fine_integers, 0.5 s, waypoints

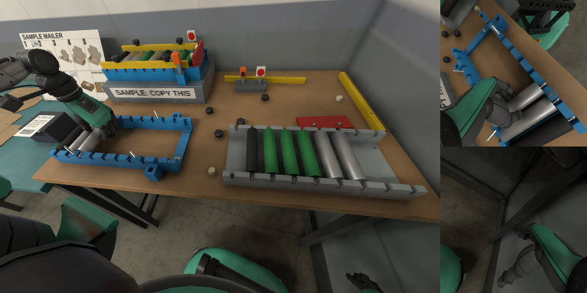R 224 -289 603, 0 0 -100, 100 0 0, 96, tips 15 -12 123, 21 106 124, 4 106 125, -13 107 122, -28 104 102. L 305 564 898, -9 51 -85, -21 83 52, 25, tips 15 -27 124, 21 -67 126, 4 -67 125, -12 -67 122, -27 -62 109. Base. Head 24 42. Camera 151 34 1243, 55 30 -78, 40 -91 -7
22450,-28892,60285,-22208,-22214,6,9600,1501,-1202,12307,2109,10568,12423,399,10621,12530,-1251,10671,12162,-2812,10438,10221,30478,56437,89761,3510,-29719,-8386,2481,1515,-2728,12409,2145,-6699,12565,404,-6720,12526,-1214,-6714,12178,-2725,-6161,10864,0,0,0,4188,7316

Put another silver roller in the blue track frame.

22452,-28901,60272,-22207,-22215,3,9600,1493,-1193,12310,2112,10562,12425,393,10616,12531,-1256,10666,12164,-2815,10434,10224,30528,56398,89573,3505,-29729,-8391,1008,1650,-5823,11208,2048,-4778,11950,470,-5748,12219,-1154,-6232,12071,-2803,-6159,10863,0,-4,0,4169,7306
